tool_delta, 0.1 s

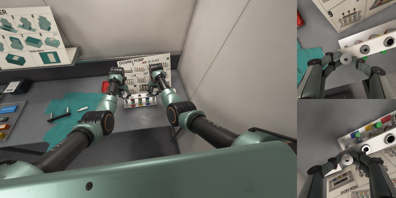R 44 689 498, 0 100 0, -97 0 26, 22, tips 0 -20 146, 12 17 147, -12 21 147. L -178 689 469, 0 100 0, 96 0 -26, 22, tips 0 20 146, 12 -21 147, -12 -17 147. Base. Head -7 57. Camera 806, 0 84 54, 100 0 0

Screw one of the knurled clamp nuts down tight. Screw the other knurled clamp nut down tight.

R499500500500499552484t500513495i500492497m500487496 L500501499500500552484t500491497i500508498m500505498 B500500500
